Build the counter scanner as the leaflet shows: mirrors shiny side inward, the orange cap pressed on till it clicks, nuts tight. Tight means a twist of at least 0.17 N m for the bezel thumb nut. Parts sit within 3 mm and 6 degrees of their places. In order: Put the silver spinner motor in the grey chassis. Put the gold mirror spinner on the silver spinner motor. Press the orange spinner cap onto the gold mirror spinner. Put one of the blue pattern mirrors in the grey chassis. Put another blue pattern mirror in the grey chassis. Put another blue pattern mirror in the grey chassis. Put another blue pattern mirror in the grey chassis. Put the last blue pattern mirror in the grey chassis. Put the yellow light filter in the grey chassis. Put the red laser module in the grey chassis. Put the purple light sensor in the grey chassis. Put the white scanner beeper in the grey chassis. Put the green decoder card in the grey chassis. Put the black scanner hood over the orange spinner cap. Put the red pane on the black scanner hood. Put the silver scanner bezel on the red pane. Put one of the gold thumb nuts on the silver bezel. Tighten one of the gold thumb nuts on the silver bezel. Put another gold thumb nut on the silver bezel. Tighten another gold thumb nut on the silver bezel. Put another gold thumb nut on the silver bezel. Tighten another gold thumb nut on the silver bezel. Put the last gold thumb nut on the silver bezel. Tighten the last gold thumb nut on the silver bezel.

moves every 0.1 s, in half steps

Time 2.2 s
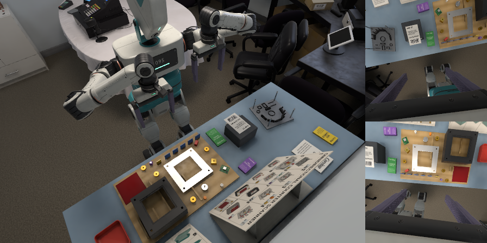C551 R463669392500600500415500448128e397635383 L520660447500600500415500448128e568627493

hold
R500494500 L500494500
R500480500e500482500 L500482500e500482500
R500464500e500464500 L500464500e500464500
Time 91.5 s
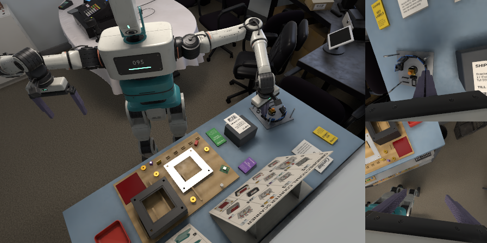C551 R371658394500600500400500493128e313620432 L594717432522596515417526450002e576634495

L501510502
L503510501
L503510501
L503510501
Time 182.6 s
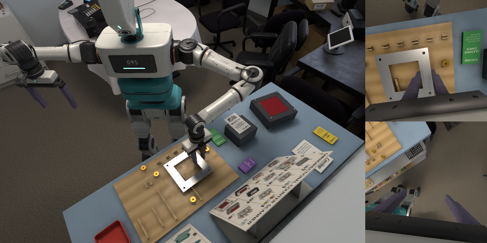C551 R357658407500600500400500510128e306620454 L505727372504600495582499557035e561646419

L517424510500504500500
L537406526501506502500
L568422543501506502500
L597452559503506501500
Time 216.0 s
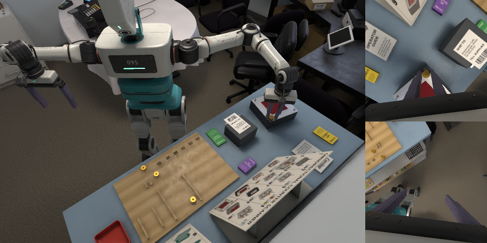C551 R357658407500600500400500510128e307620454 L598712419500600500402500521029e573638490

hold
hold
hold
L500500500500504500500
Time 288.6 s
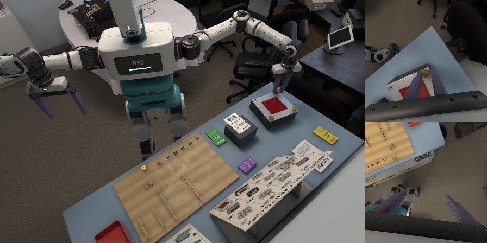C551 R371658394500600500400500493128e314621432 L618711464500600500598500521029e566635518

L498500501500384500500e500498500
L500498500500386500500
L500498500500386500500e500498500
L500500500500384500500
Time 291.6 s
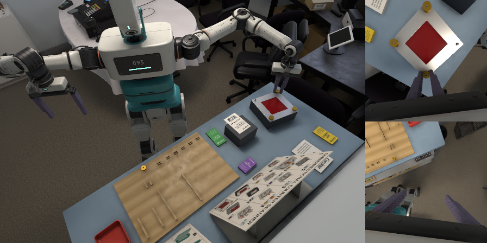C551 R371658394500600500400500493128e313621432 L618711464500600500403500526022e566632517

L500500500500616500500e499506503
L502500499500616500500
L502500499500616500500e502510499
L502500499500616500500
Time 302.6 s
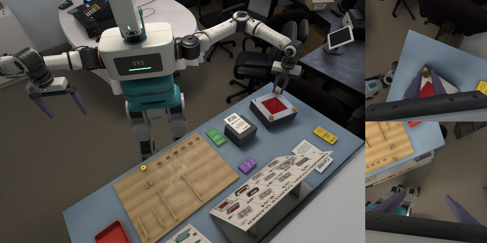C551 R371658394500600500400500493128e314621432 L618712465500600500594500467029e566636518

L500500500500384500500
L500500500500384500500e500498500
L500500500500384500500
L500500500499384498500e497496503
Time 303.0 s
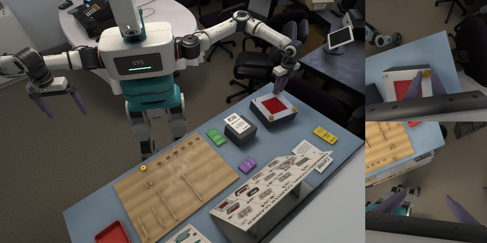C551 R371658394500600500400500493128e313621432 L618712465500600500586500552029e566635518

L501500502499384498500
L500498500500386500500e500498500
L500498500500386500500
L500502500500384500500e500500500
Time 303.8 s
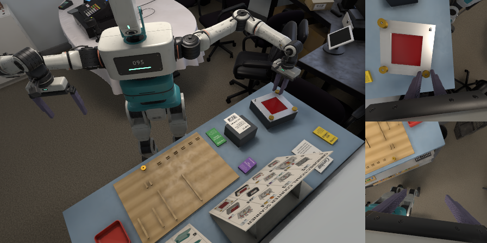C551 R371658394500600500400500493128e313621432 L618712465500600500434500575029e566634518

L500500500500386500500e501494497
L499500498500386500500
L500500500500384500500e500500500
L500500500500392500500
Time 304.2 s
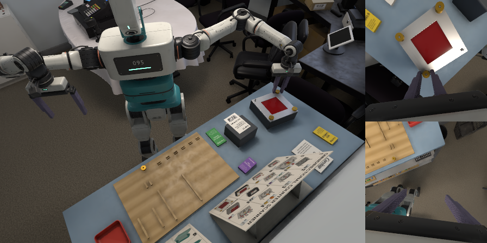C551 R371658394500600500400500493128e314621432 L618712465500600500400500498029e566632517

L500500500500434500500
L500500500500476500500
hold
hold
L500500500500502500484
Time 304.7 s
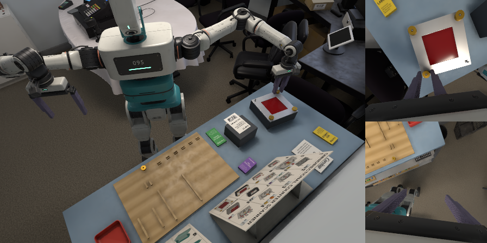C551 R371658394500600500400500493128e313621432 L618712465500600500403500478029e566632517

hold
hold
hold
hold
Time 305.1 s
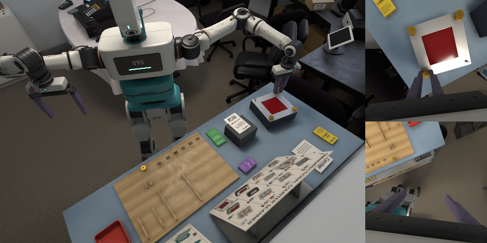C551 R371658394500600500400500493128e313621432 L618712465500600500402500478022e566632517

hold
L500500500500504500500
L500500500500524500500
L500500500500550500500
L500500500500580500500e499508503
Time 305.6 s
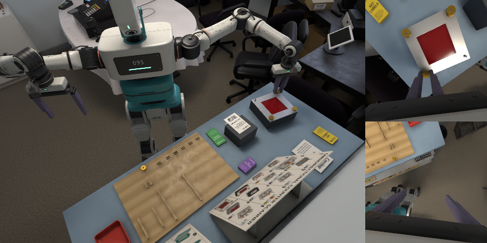C551 R371658394500600500400500493128e313621432 L618712465500600500400500497022e566632517

L500500500500604500500
L500500500500614500500e499508503
L500500500500616500500
L500500500500616500500e502508499
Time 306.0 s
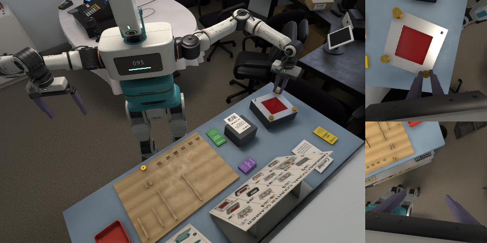C551 R371658394500600500400500493128e314621432 L618712465500600500430500572022e566633518

L500500500500616500500
L500500500500616500500e502508499
L500500500500616500500
L500500500500616500500
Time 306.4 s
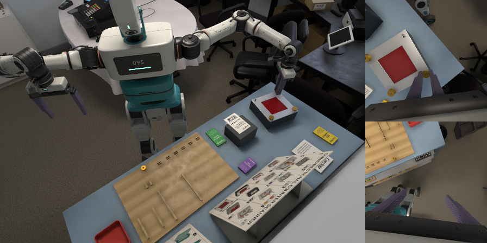C551 R371658394500600500400500493128e313621432 L618712465500600500511500599022e566634518

L500500500500616500500e500502500
L500500500500616500500
L500500500500616500500e500506500
L500500500500616500500
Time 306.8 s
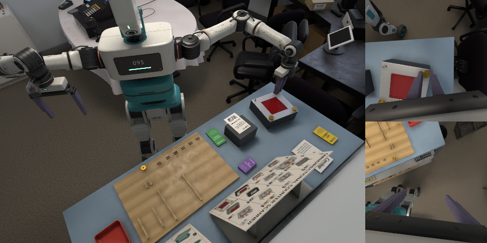C551 R371658394500600500400500493128e314621432 L618712465500600500583500555022e566635518

L500500500500616500500e499510503
L500500500500618500500
L500500500500618500500
L500500500500616500500e500502500
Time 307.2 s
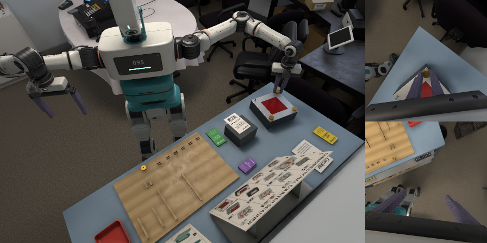C551 R371658394500600500400500493128e313621432 L618712465500600500595500470022e566635518

L500500500500616500500
L500500500500616500500e499508503
L500500500500616500500
L500500500500616500500
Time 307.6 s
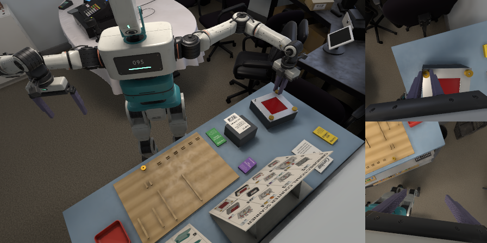C551 R371658394500600500400500493128e313620432 L618712465500600500538500407022e566636518

L500502500500616500500e497504503
L500502500500616500500
L500502500500608500500e500504500
L500502500500568500500
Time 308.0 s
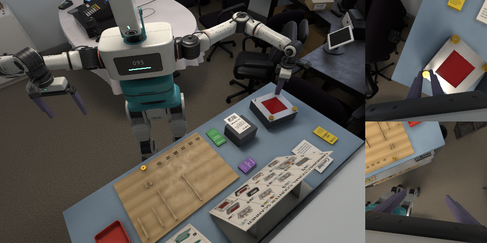C551 R371658394500600500400500493128e314621432 L618712465500600500455500411022e566637518

L500500500500524500500
hold
hold
L500500500500498500514
L500500500500492500507
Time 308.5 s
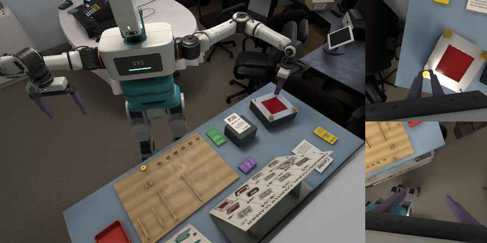C551 R371658394500600500400500493128e314621432 L618712465500600500446500416022e566637518

L500500500500472500500
L500500500500448500500e502504499
L500500500500420500500
L500502500500396500500
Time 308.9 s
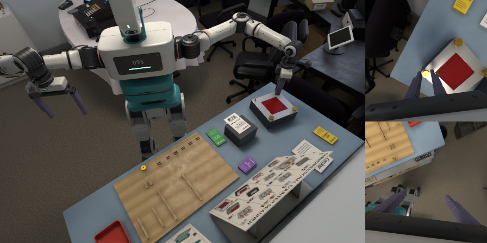C551 R371658394500600500400500493128e313620432 L618712465500600500481500402029e566637518

L500500500500386500500e500502500
L499498498500384500500
L500500500500384500500
L500500500499384498500e497496503
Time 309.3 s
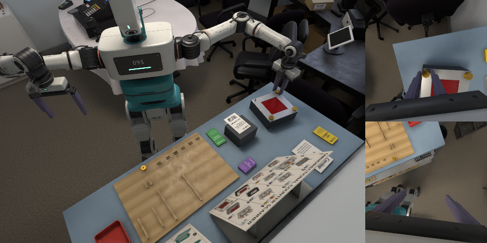C551 R371658394500600500400500493128e313621432 L618712465500600501563501422029e566636518

L500500500499384498500
L500500500498386501500e500498500
L500500500498386501500e500498500
L500500500500384500500
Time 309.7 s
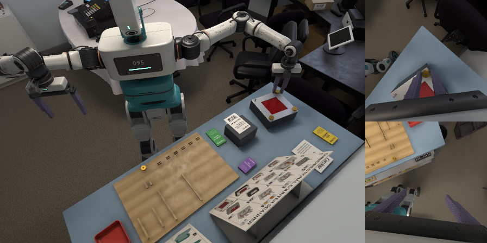C551 R371658394500600500400500493128e314621432 L618712465500600500600500498029e566636518

L500500500500384500500e500498500
L500500500500384500500
L500500500500384500500e500498500
L500498500500386500500
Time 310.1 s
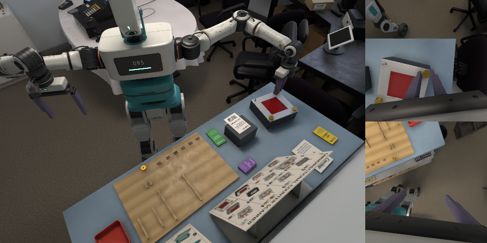C551 R371658394500600500400500493128e314621432 L618712465500600500565500576029e566635518

L500500500500386500500e500498500
L500500500500384500500
L500500500500384500500e500498500
L500500500500384500500
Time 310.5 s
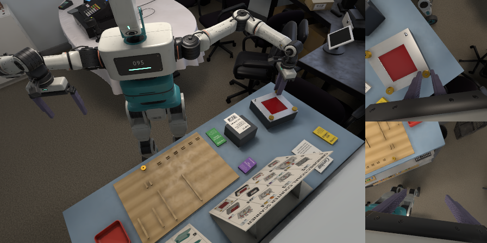C551 R371658394500600500400500493128e314621432 L618712465500600500494500600029e566634518

L500500500500384500500e500498500
L500500500500386500500
L500500500500386500500e500498500
L500500500502384499500
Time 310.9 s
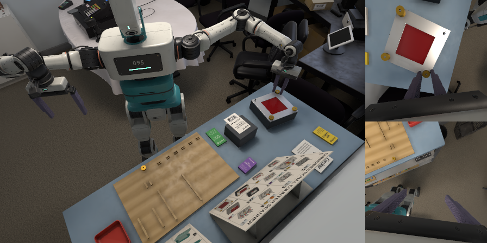C551 R371658394500600500400500493128e314621432 L618712465500600500414500550029e566633518

L500500500500384500500e500498500
L500500500500392500500
L501500502500432500500
L500500500
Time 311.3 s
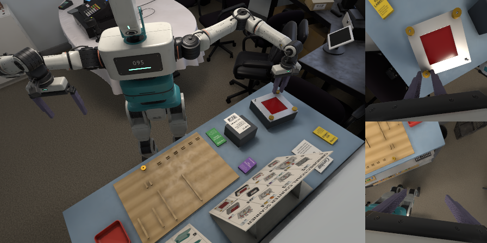C551 R371658394500600500400500493128e314621432 L618712465500600500402500480029e566632517

hold
hold
L500500500500500500484
hold
hold
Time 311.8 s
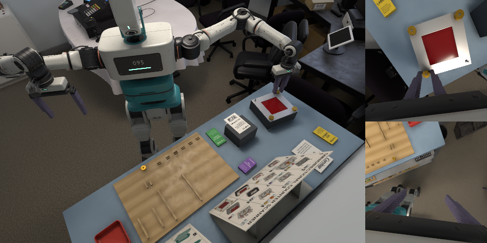C551 R371658394500600500400500493128e314621432 L618712465500600500402500479023e566632517

hold
L500500500500504500500
L500500500500524500500
L500500500500550500500e502506499
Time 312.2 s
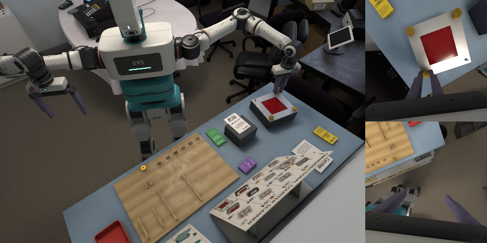C551 R371658394500600500400500493128e314621432 L618712465500600500401500486022e566632517

L500500500500580500500
L500500500500602500500e502508499
L500500500500612500500
L500500500500614500500e502508499
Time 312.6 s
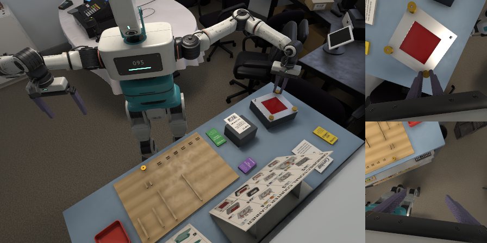C551 R371658394500600500400500493128e313621432 L618712465500600500411500545022e566633518

L500500500500614500500
L500500500500614500500e502508499
L500500500500614500500
L500500500500614500500
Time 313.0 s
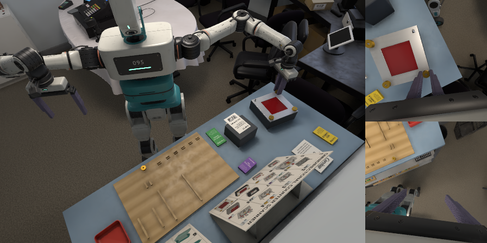C551 R371658394500600500400500493128e313621432 L618712465500600500487500599022e566634518

L500500500502614499500e500504500
L500500500500614500500
L500502500500614500500e502508499
L500502500500614500500
